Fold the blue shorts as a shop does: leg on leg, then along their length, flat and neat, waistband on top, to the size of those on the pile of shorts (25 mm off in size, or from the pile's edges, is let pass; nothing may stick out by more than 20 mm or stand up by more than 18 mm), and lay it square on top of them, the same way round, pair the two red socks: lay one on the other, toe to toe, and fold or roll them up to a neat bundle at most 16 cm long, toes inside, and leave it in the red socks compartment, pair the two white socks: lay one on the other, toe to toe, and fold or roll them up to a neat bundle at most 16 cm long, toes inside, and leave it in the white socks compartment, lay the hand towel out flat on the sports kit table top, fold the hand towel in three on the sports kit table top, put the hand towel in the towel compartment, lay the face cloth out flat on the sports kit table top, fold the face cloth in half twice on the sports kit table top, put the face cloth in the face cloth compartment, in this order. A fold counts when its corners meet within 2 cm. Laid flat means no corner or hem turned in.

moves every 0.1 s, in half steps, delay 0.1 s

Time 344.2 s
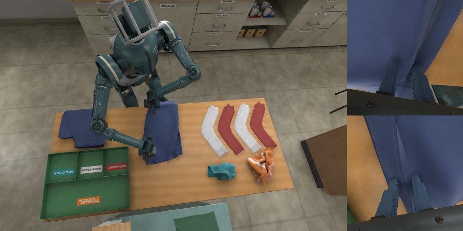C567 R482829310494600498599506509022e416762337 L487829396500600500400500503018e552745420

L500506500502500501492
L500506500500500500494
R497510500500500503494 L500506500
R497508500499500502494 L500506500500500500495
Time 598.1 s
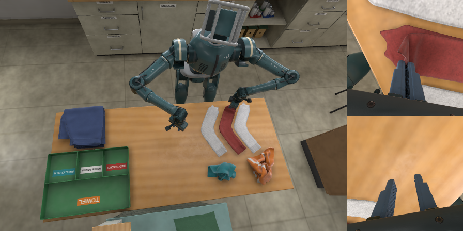C567 R530793349500600500421500561030e468739393 L633818401501600501462502408003e702738418

L485478464515500493500
L485484462517500493500
L484492460517500493500e463488454
L484498458515500493500
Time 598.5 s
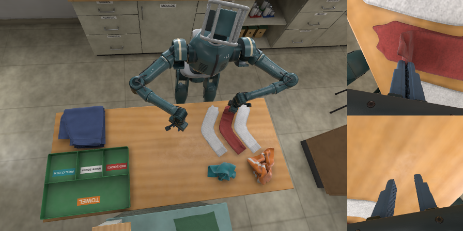C567 R530793349500600500421500561030e468739393 L630813393506599512462514408003e695735409

L485502456515500493500
L485506456515500495500
L486510458515500495500
L485518462515500493500
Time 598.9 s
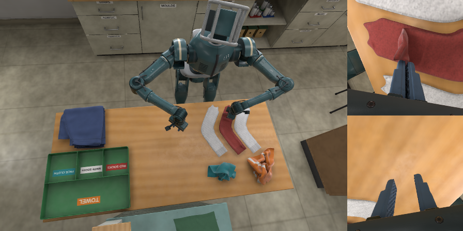C567 R530793349500600500421500561030e468739393 L626814384510597524463526411003e686735400

L485524464515500493500
L486526468515500493500
L486528472513500495500
L489530476511500496500
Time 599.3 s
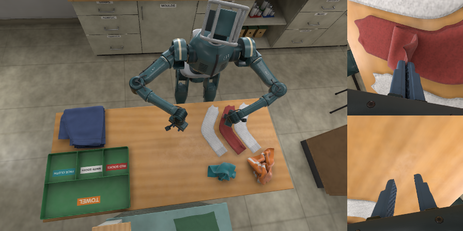C567 R530793349500600500421500561030e468739393 L623818376515592535465538415003e675740393

L492528479509500496500
L493524485507500497500
L494518489506500497500
L497510494
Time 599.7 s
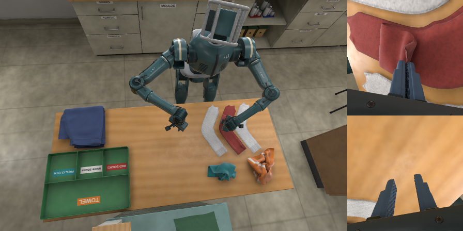C567 R530793349500600500421500561030e468739393 L621824372518589542466546418003e667745389

hold
hold
L500500500
L500500500500500500527
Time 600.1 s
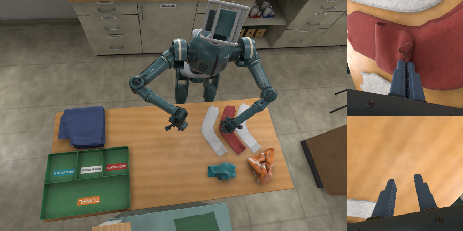C567 R530793349500600500421500561030e468739393 L621825371518588543466547418003e666746389

hold
hold
hold
hold
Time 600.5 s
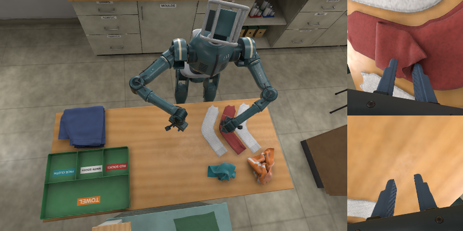C567 R530793349500600500421500561030e468739393 L621825371518588543466547418030e666746389

hold
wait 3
L495488487
L492472477
L493452483493500503500
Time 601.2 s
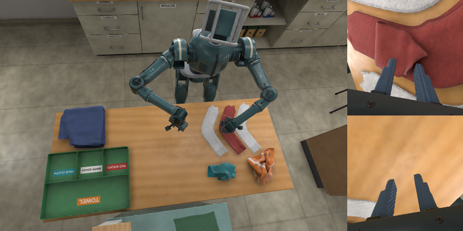C567 R530793349500600500421500561030e468739393 L620824369518588543466547418030e665745389

L499442496483500507500
L506440511473500509500
L510446522472500512500
L517460537472500512500e571458543
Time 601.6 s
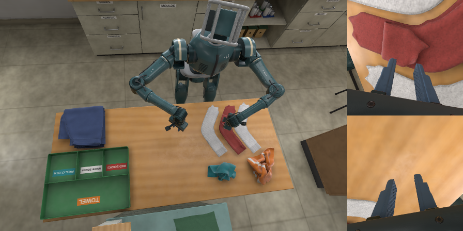C567 R530793349500600500421500561030e468739393 L620812370513595530464533413030e672738391

L522474549476500511500
L520486549481500508500
L516492540487500507500
L508498523
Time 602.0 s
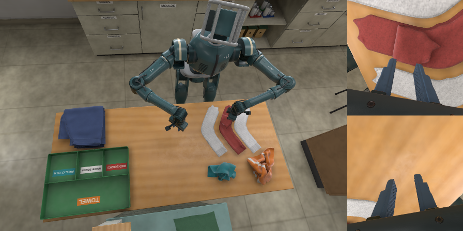C567 R530793349500600500421500561030e468739393 L624807379506599513462515409030e686731400

L503500507
hold
hold
L507504517498500500510
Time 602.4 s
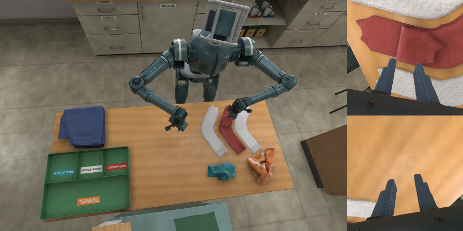C567 R530793349500600500421500561030e468739393 L625806381505599512462513408030e689731403

L517508533494500501500
L525512548493500503500
L529516554491500504500
L529520554491500504500
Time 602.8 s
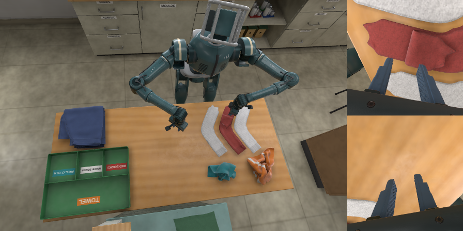C567 R530793349500600500421500561030e468739393 L629808388504600508462509408040e694732407

L524526550491500504500
L523534545491500504500
L522544543491500504500
L520550539491500504500
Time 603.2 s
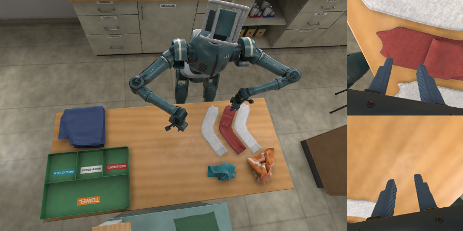C567 R530793349500600500421500561030e468739393 L634813397501600501462502408040e702735418

L515550536491500504500e519522535
L512540528493500503500e514516528
L508528519494500501500e507514517
L504514509496500501500e504510511
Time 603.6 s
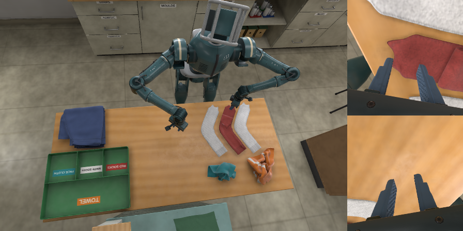C567 R530793349500600500421500561030e468739393 L638824405498600494462494408040e706740425

L501504504e503502506
L500500500
hold
hold
L498504500
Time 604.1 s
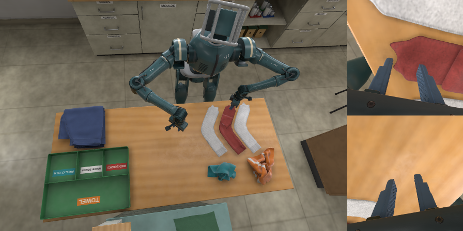C567 R530793349500600500421500561030e468739393 L638825406498600493462493408040e706741427

L496508503
L496510503
L496510503
L496510503
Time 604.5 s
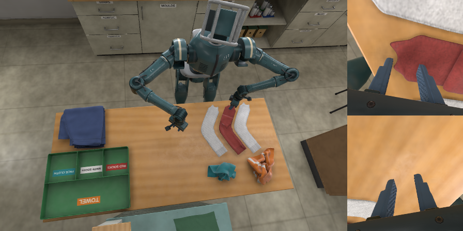C567 R530793349500600500421500561030e468739393 L637826407498600493462493408040e706742426

L496510503
L498508500
hold
hold
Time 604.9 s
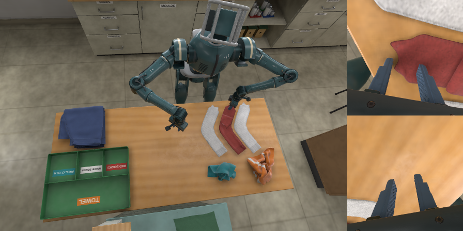C567 R530793349500600500421500561030e468739393 L637828407498600493462493408040e705743425

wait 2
L500502500
L500506500
L498508500
L500506500
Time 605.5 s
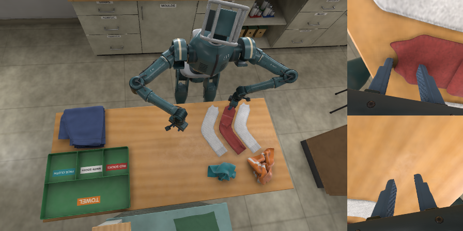C567 R530793349500600500421500561030e468739393 L637829407498600493462493408040e705744425

L500504498
L500506498
hold
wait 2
L499504496498500500490
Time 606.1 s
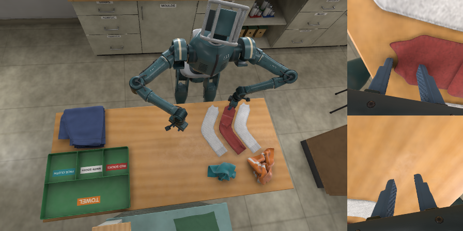C567 R530793349500600500421500561030e468739393 L636830407498600494462494408040e705744424

L497504493498500500490
L495504487498500502490
L495504483498500502490
L495504485498500500490
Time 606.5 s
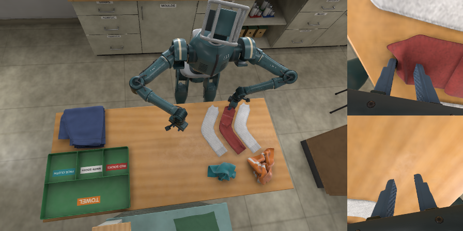C567 R530793349500600500421500561030e468739393 L636830406498600494462494408031e704744424

L493504485498500500490
L496504489498500500490
L499504494500500500491
L500504500500500500495
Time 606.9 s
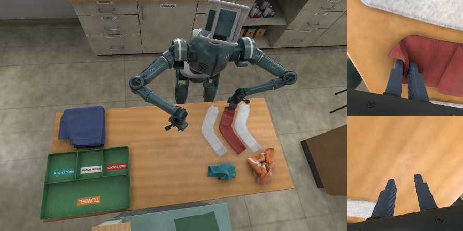C567 R530793349500600500421500561030e468739393 L635830403498600492461492408007e703744422

hold
hold
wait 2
L502492500502500500500
L502484498506498499500
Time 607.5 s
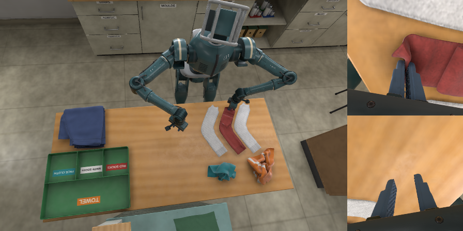C567 R530793349500600500421500561030e468739393 L635830403498600492461492408004e703744422

L500474492508498498500
L497468486508498498500
L494464481507500497500
L492466477511500496500
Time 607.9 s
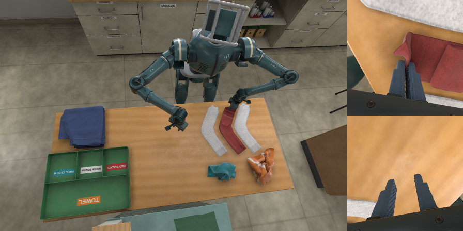C567 R530793349500600500421500561030e468739393 L634824401499600497462497407004e703741421

L491470475513500495500
L488474472513500493500
L486478468513500493500
L485482466517500493500
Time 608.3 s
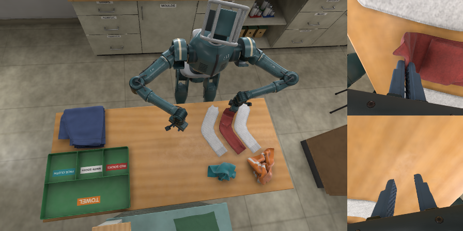C567 R530793349500600500421500561030e468739393 L632818395503600506462507408004e699738414

L487486464517500493500
L487492464517500495500
L485498464515500495500
L483502465515500493500
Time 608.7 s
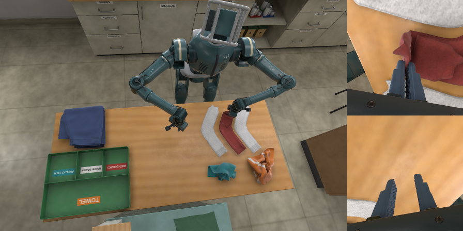C567 R530793349500600500421500561030e468739393 L630815388507598517463519409004e692736405

L483506467515500493500e456502462
L486512468517500493500e454508464
L488518468517500493500e453514466
L486522470517500493500
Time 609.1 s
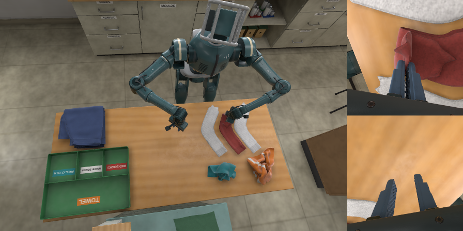C567 R530793349500600500421500561030e468739393 L626817380513594530464533413004e683737397

L487526474515500495500
L492524479513502495500
L495522485511502496500
L496516491507500497500
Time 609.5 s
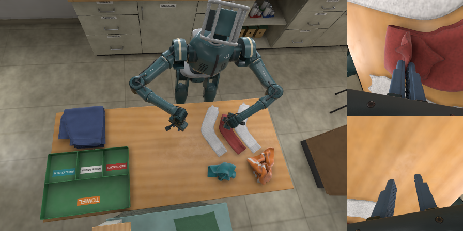C567 R530793349500600500421500561030e468739393 L624822375517590541465544417004e673742392

L499510494
hold
L500500500500500500500
hold
hold
